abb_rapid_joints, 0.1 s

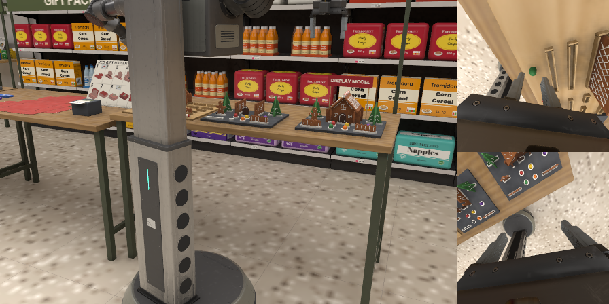R joints -30 140 34 126 -57 29 162, 422 -341 1245, 0 0 -100, 0 -100 0, 110. L joints 32 88 -71 102 -53 6 -5, 264 549 913, -6 -25 -97, 97 -25 0, 34. Torso joints 882. Base. Camera -988 -1056 1285, 73 62 -31, 65 -76 0
T_ROB_R: MoveAbsJ [-29.7,140.5,33.5,125.5,-57.0,28.8,162.1], vmax, fine, tool0;
T_ROB_R: g_MoveTo 110.0;
T_ROB_L: MoveAbsJ [32.0,88.3,-71.3,101.8,-52.6,6.3,-4.5], vmax, fine, tool0;
T_ROB_L: g_MoveTo 34.2;
Set_torso [882.1];
Set_base [0.0,0.0,0.0];

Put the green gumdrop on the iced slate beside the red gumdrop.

T_ROB_L: MoveAbsJ [31.2,87.1,-71.9,101.0,-51.5,5.6,-5.3], vmax, fine, tool0;
Set_base [0.1,0.0,0.0];
